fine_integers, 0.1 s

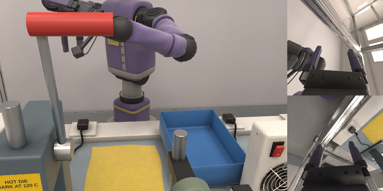R 356 47 260, 0 0 -100, 0 100 0, 68. L 450 126 398, 45 -86 23, 53 47 71, 68. Camera 870 755 468, -72 -57 -40, -62 78 2
35559,4685,25975,-3,-31399,42,6800,45021,12638,39757,10953,7807,-2260,6800

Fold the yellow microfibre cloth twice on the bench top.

35562,4700,25983,-2,-31407,17,6800,43724,8693,32683,16069,7446,-2134,6800
